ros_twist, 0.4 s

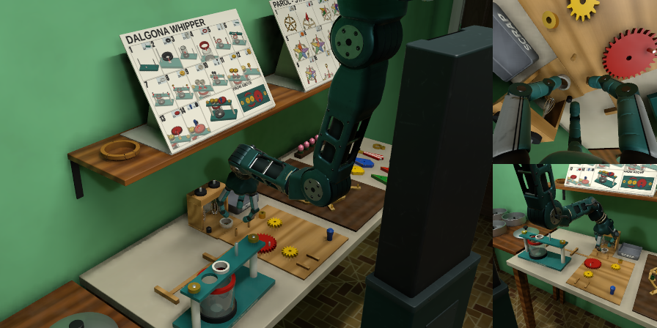R 492 -20 875, 18 3 -98, -63 77 -9, 50, tips 0 -34 153, 29 17 152, -29 17 153. Base. Camera -525 797 1698, 68 -57 -45, -64 -77 0

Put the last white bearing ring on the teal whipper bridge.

twist: {linear: {x: 0.045, y: 0.007, z: -0.037}, angular: {x: -0.01, y: 0.09, z: 0.00}}
gripper: {position: 0.050}
thumb: {thumb_x: 0.000, thumb_y: 0.000, thumb_z: 0.000}
index: {index_x: 0.000, index_y: 0.000, index_z: 0.000}
middle: {middle_x: 0.000, middle_y: 0.000, middle_z: 0.000}
cmd_vel: {linear: {x: 0.000, y: 0.000}, angular: {z: 0.000}}
